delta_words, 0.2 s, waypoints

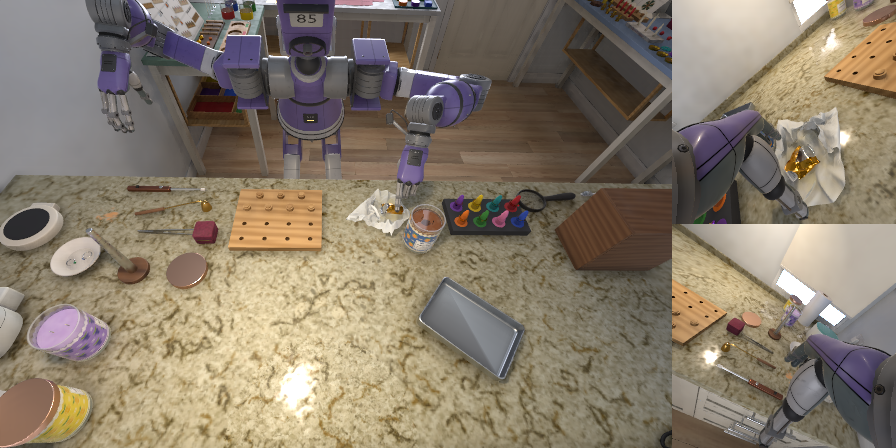R -491 487 680, 0 100 0, -7 0 -100, 96, tips 15 -12 123, 21 106 124, 4 106 125, -13 107 122. L 201 630 559, 0 100 0, 19 0 98, 68, tips 15 9 124, 15 -104 124, 6 -43 74, -10 -40 66. Base. Camera 694, 3 82 58, 100 -4 0

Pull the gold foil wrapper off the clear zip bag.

R right 0t500500500 L right 1 down 3 near 2 ccw 1 close 20t500486500i500511501m500500500r500500500 B500500500
